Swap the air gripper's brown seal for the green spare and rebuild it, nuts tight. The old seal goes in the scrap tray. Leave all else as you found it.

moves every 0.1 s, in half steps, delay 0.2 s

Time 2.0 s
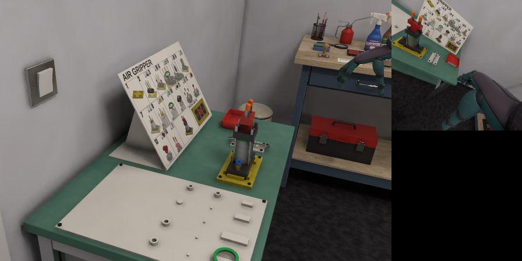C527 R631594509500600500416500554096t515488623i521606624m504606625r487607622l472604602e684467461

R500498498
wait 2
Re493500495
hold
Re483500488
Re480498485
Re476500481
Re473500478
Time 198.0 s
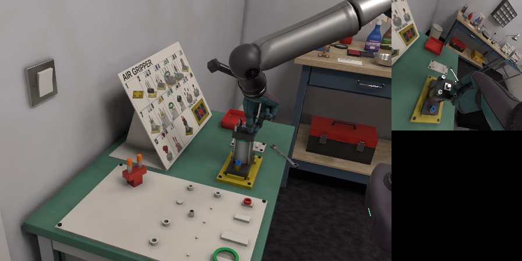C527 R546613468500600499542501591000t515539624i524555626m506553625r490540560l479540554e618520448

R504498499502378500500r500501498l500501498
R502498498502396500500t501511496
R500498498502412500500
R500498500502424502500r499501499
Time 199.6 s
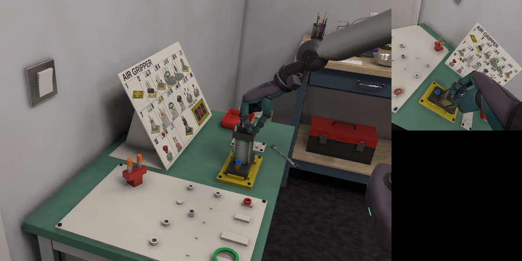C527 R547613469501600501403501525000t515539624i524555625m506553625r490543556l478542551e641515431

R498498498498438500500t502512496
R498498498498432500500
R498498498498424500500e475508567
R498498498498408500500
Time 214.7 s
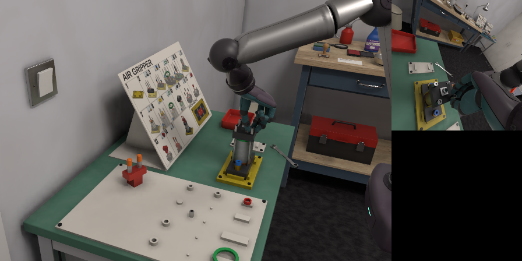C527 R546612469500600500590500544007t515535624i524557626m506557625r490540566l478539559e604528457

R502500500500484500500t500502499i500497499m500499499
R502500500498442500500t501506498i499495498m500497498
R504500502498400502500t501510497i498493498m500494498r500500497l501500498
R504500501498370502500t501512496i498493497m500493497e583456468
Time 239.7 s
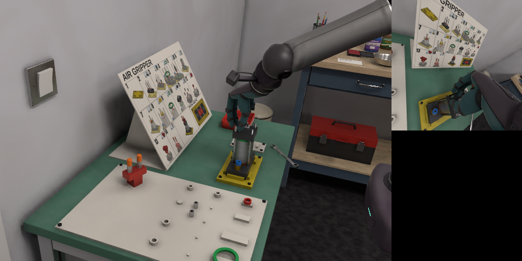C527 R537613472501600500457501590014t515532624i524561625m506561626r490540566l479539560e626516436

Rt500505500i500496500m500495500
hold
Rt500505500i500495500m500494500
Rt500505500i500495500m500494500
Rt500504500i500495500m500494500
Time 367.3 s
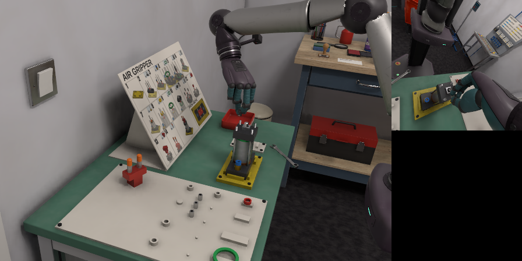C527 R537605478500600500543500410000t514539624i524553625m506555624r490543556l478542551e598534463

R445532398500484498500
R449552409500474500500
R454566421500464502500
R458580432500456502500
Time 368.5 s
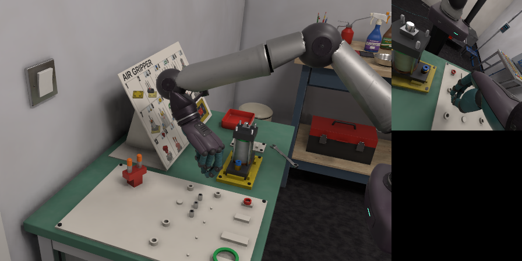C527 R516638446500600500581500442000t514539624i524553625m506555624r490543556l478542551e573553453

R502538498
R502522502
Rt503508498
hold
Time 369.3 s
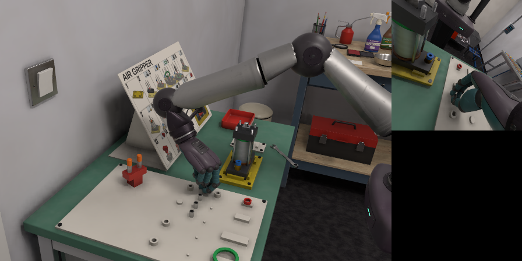C527 R516646446501600500583500444000t515539624i524553625m506555624r490543556l478542551e570557453

hold
hold
Rt501504499i499497499m500499500
Rt500501500i500499500m500499500
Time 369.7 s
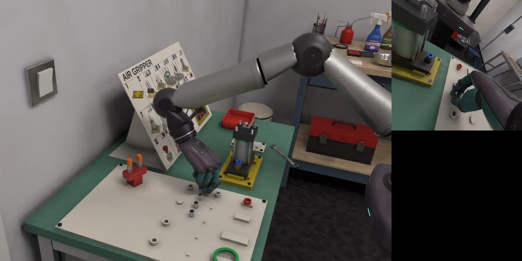C527 R516646446501600500583500444000t515539624i525553625m506555624r490543556l478542551e570557453

Rt500498500i500502500m500502500
Rt500496500i500504500m500504500
Rt501491499i501511499m500510500r500499502l500499501
Rt501491500i500512500m500511501r500498504l501498505
Rt500494500i499508500m500506501r500499503l500499503
Ri499502500m501501500r500499506l501498505
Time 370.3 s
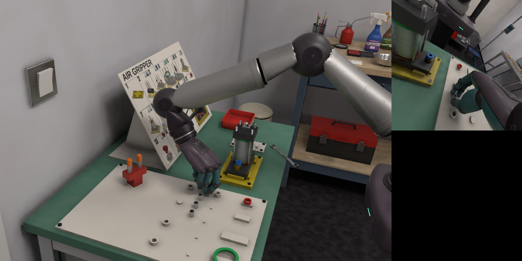C527 R516646446501600500583500444013t515533624i525560625m506562625r490542557l478541552e570558453

Rl500499504
Rr500499505l501499504
Rm500499500r500500502
Rr500500502
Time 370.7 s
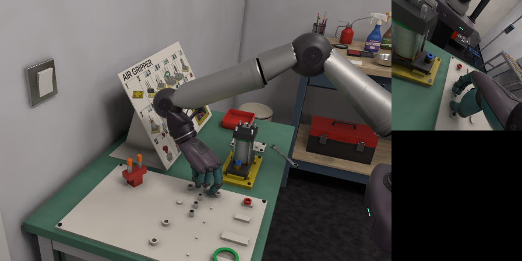C527 R516646446501600500583500444021t515529624i524565625m507565625r490541563l478539558e570557453

Rl500500501
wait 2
R502480502t500488500i499512500m500513500
R504462502500502500500t500476500i499524500m500525500
R507444507500510502500t501474500i500525500m500526500
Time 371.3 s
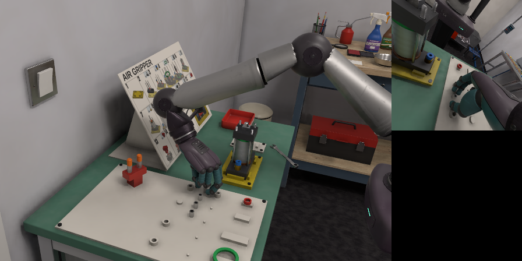C527 R516646446501600500583500444025t514527624i524567625m506566625r490541566l478539560e570557453

R511438511500522500500
R514436518500532500500i500507500
R516440520498540500500
R517442524500546500500t500499500
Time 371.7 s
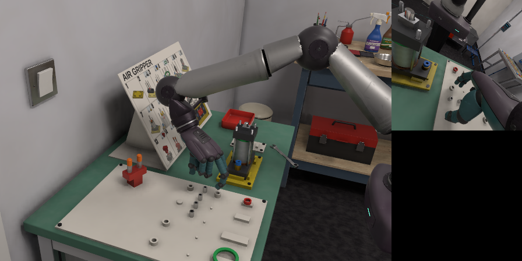C527 R517636447500600500577500436075t515502624i524592625m506592625r490541566l478539560e574552454

R519444525500548500500
R519444525500548500500
R519444525500548500500
R519444525500548502500e544456504
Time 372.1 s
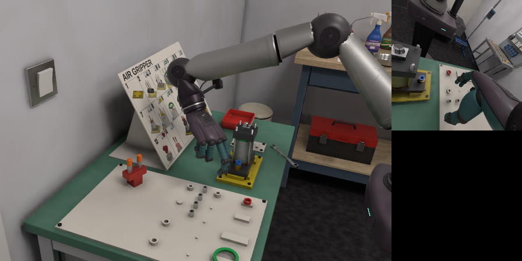C527 R519628451500600500559500419077t515501624i524593626m506592625r490541566l478539560e581545457

R519444527500548500500
R519444525498546502500
R519446527498546500500
R521450527500548500500
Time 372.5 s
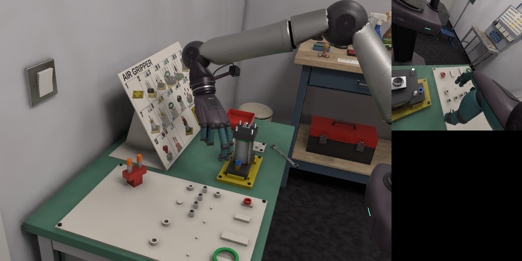C527 R522619455500600500535500406077t515501624i524593626m506592625r490541566l478539560e589538457

R523454527500548500500
R530458532500548500500
R537462539500548502500
R550470551500548502500
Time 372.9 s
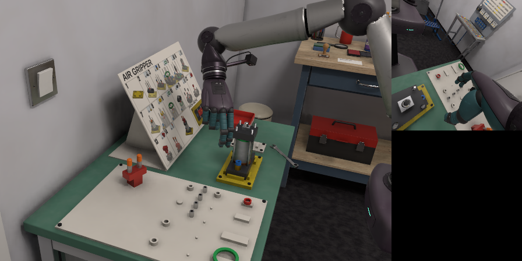C527 R525611459500600500510500400077t515501624i524593626m506592625r490541566l478539560e597532457

R565480561500546500500
R574490568500546500500
R576498568500542500500
R565502559500534500500
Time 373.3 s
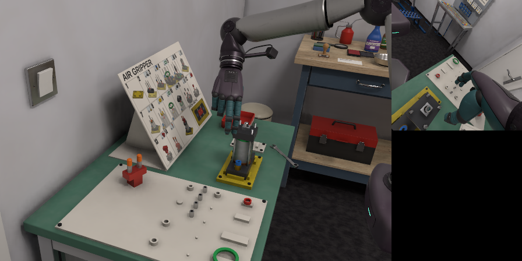C527 R534608468500600500484500401077t515501624i524593626m506592625r490541566l478539560e607526456

R551504545500526500500
R531502526500516500500
hold
hold
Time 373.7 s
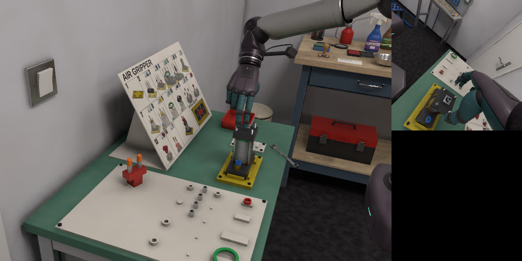C527 R543608476499600500468500405077t515501624i524593626m506592625r490541566l478539560e614523455

R504498502
hold
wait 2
R502514498
R502530498
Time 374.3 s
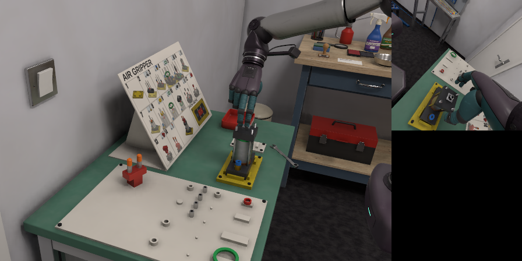C527 R543608476500600500466500406077t515501624i524593626m506592625r490541566l478539560e614523455

R500544498
R500548500
R500544500
R502536500
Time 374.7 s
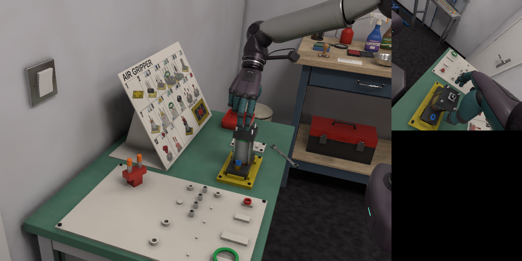C527 R543613476500600500467500406077t515501624i524593626m506592625r490541566l478539560e612524457

R502522498500500500500
hold
hold
hold
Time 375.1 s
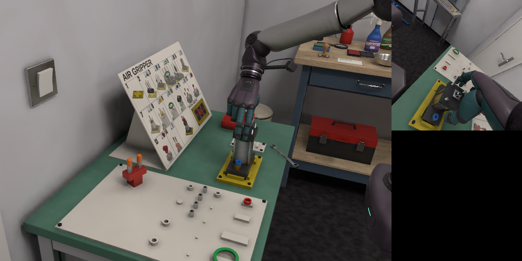C527 R543618476500600500466500406077t515501624i524593626m506592625r490541566l478539560e611525458

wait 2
Rt500505500i500496500m500495500
hold
Rt500505500i500496500m500495500
Rt500505500i500496500m500495500
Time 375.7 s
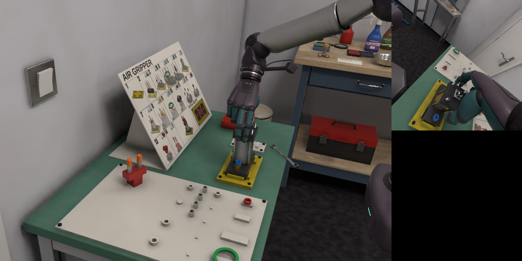C527 R543619476500600500467500406073t515503624i524591626m506590625r490541566l478539560e611525458

Rt500505500i500496500m500495500
Rt500505500i500496500m500495500
Rt500504500i500496500m500495500
Rt500504500i500495500m499500500
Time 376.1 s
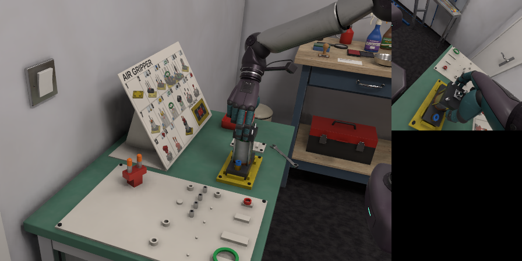C527 R543619476500600500467500406061t515509624i524586626m506584625r490541566l478539560e611525458

Rt500504500m500501500
Rt500499500i500499500
Rt500511499i500495499m500494499r500500499l501500499
Rt501523497i499489499m500487498r500500497l501500497
Rt502532493i499484498m500483496
Rr500500497
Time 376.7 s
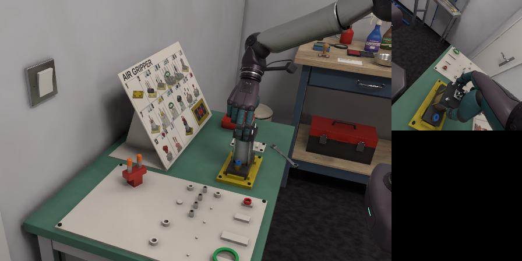C527 R543619476500600500467500406055t515513624i524582625m506582625r490541565l479539559e611525458

Rt502532492i499483497m499483496r500500497l501500497
Rm499483496
Rr500500497
Rr500501497l500500498
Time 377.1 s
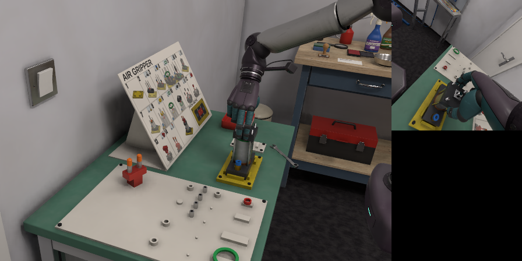C527 R543619476500600500466500406052t515514624i524581625m506581625r490540561l479539556e611525458

hold
R502498500
R502492500t503532492i498483498r500501498l500501498
R502482500
R502470500
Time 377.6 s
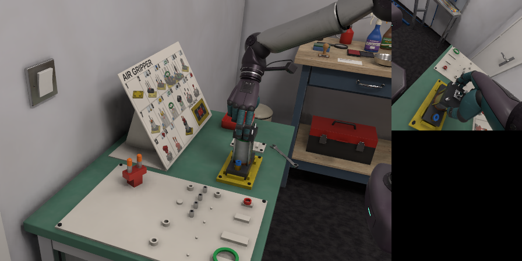C527 R543619476500600500467500406052t515514624i524581625m506581625r490541558l479539553e611525458

R502456500r499501499l500501499
R502442500
R502430500
R502434500
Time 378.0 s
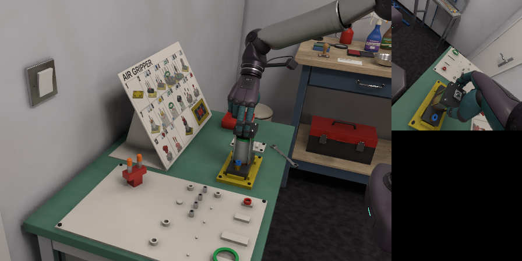C527 R543614476500600500467500406052t516514624i523581625m506581625r490542556l478541551e613524457

R504446501
R502464500
hold
hold
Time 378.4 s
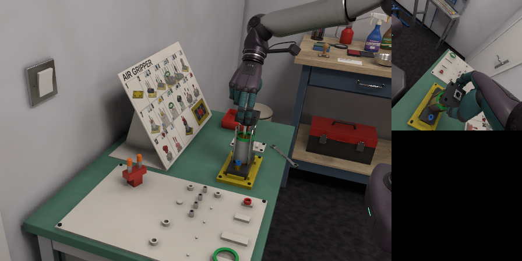C527 R543605476500600500467500406052t516514624i523581625m506581625r490542556l478541551e615522454

hold
hold
hold
hold
R490498487
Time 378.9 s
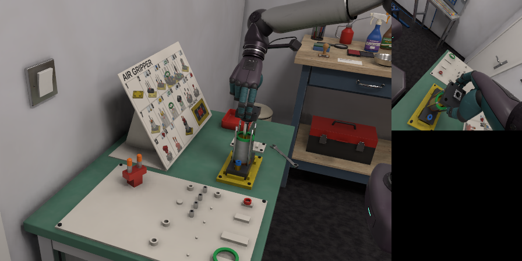C527 R543603476500600500467500406052t516514624i523581625m506581625r490542556l478541551e615522454

R474498470
R451498445
R431498425t501532492r500501499l500501500e468508484
R417504409
R410510402
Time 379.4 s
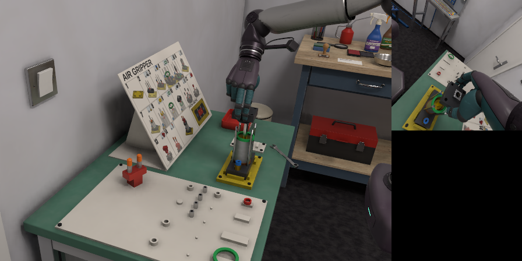C527 R538603471500600500466500406052t516514624i523581625m506581625r490542556l478541551e613523453

R408522399500500500500
R406534401
R408542403
R407548405
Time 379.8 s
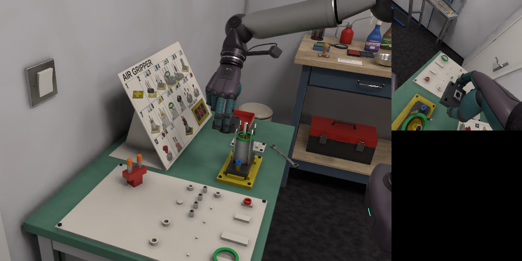C527 R523606456501600500467500406052t515514624i523581625m506581625r490543556l478542551e604526451

R409552406
R409554408
R411554408
R409554408
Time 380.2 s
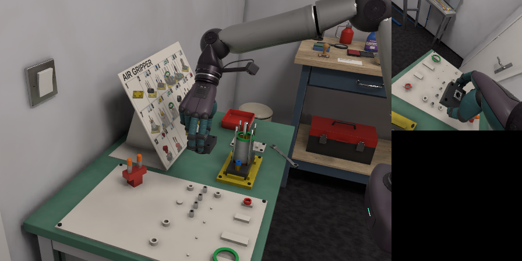C527 R508614441501600500467500406052t515514624i523581625m506581625r490543556l478542551e592533450

R409554408e418564465
R409554408
R409554408
R413554410
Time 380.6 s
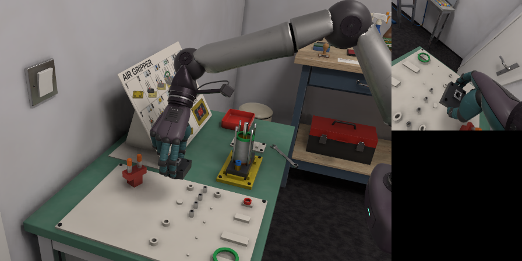C527 R493623427501600500467501406052t515514624i523581625m506581625r490543556l478542551e579543445

R427560424
R445566442
R468564468
R484556484
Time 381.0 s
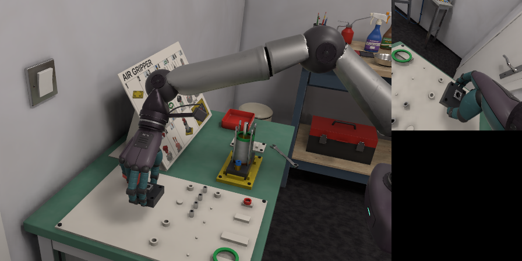C527 R479632413501600500467501406052t515514624i523581625m506581625r490543556l478542551e568556440

R497542496
R500530500
hold
hold
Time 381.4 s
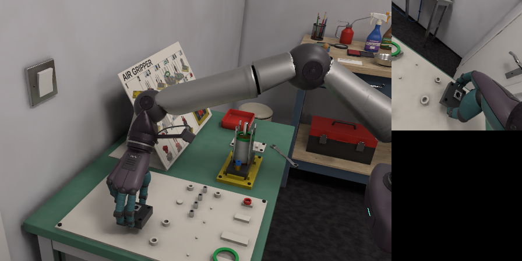C527 R476641410501600500467500406052t515514624i523581625m506581625r490543556l478542551e565561439

R504500501
hold
hold
hold
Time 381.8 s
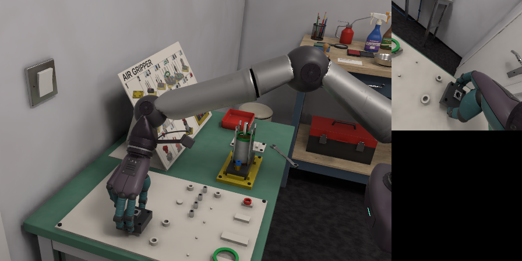C527 R476643410501600500467500406052t515514624i523581625m506581625r490543556l478542551e565561439

hold
R502498502t502524495i499487498m500487497
Rt500508499i500496499m500496499
Rt500499500i500501500m500501500
Rt500497500i500504500m500503500
Rt500496500i500505500m500505500
Rt500486499i500513500m500514500r500498504l501498503
Rt500488500i500508500m500510500r500499503l500499503
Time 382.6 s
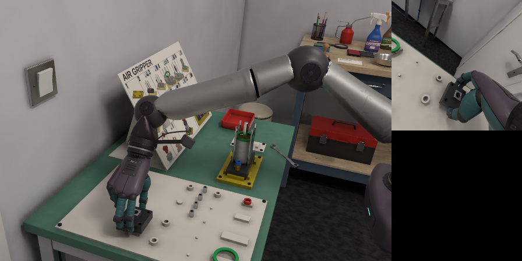C527 R476643410500600500467500406058t515511624i523584625m506583625r490543556l478542551e565561439

Rt500493500m500505500r500498507l501498505
Rm500499500r500500504l500499503
Rr500499503l500500502
Rt500501500r500500502l500500502
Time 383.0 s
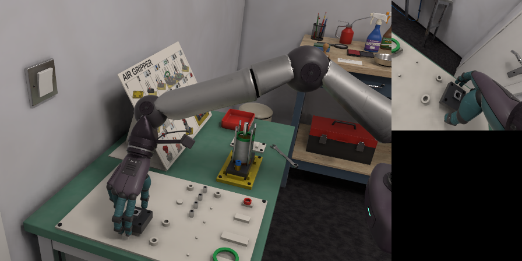C527 R476643410500600500467500406079t515500624i523593625m506594625r490541561l478540555e565561439

Rr500500502
Rr500500502
Rr500500502l501500502
hold
R504494501t500505500i500494500m500495500r500499502l501499502
R504480501r500499501
R505460505t500505500m500495500
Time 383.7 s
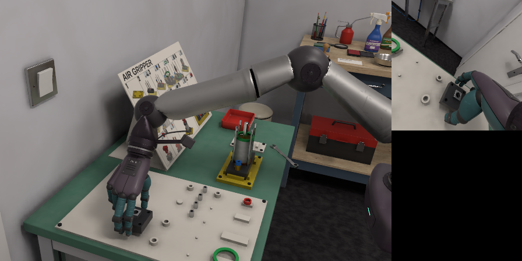C527 R476643410500600500467500406077t515501624i523592625m506593625r490541565l479540559e565561439

R522440521t500501500i500499500m500499500
R541428542t500509500i500496500m500496499r500500499l500500499
R565426563t500503500i500498500m500497500r500500499
R579432577t501509500i500495500m500495500e567418531
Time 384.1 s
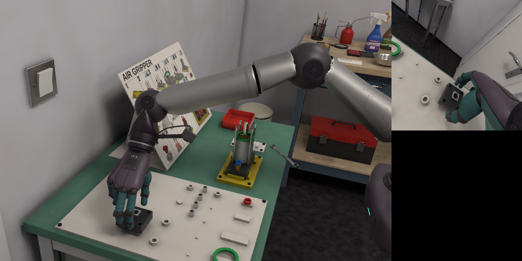C527 R477637411500600500467500406067t515506624i523587625m506588625r490540566l479539560e568556440

R588436586t500498500i501500500m500500501r500500501
R591438590t500498500r500500501l500500501
R593438593i500502500
R593440593
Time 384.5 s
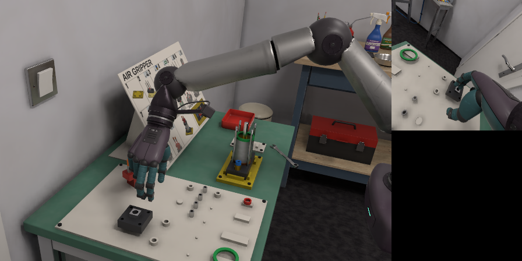C527 R489626423500600500467500406057t515512624i524583625m506584625r490540566l479539559e579543446

R593440593
R593440593
R593442593
R593446593500500500500
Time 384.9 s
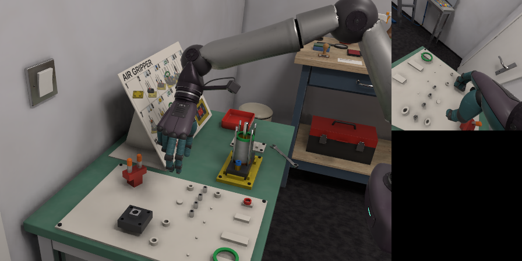C527 R504617438500600500466500406061t515509624i523585625m506585626r490540566l478539560e592533450

R597454595502500502500
R599466595501500504500
R602480598503500506500e566470500
R602492598503500508500
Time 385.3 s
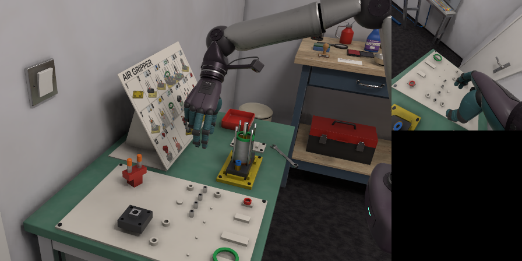C527 R518609453499600500466500406061t515509624i523585625m506585626r490540566l478539560e604526453

R601498594505500509500
R594502587505500509500
R578504570503500508500
R558504552
